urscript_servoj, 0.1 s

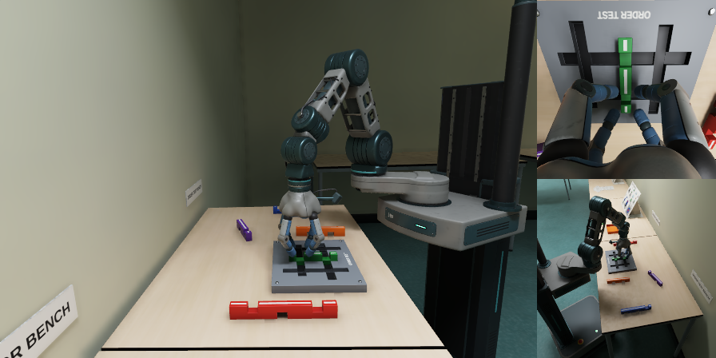R joints 44 -61 21 122 0 36 -1, 494 -18 57, 0 0 -100, 95 31 0, 43, tips 0 -31 157, 31 0 157, 0 31 157, -30 0 157. Torso joints 525. Base. Camera 896 685 409, -40 -89 -20, -91 41 -3
servoj([0.7610, -1.0582, 0.3698, 2.1368, -0.0008, 0.6326, -0.0213])
rq_move(187)
set_thumb([0.000, -0.031, 0.157])
set_index([0.031, 0.000, 0.157])
set_middle([0.000, 0.031, 0.157])
set_ring([-0.030, 0.000, 0.157])
set_torso([0.525])
set_base([0.000, 0.000, 0.0000])

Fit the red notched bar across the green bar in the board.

servoj([0.7588, -1.1284, 0.2021, 2.2035, 0.0512, 0.6166, 0.0177])
rq_move(176)
set_thumb([0.000, -0.034, 0.158])
set_index([0.034, 0.000, 0.158])
set_middle([0.000, 0.035, 0.158])
set_ring([-0.035, 0.000, 0.158])
set_base([0.000, 0.000, -0.0005])
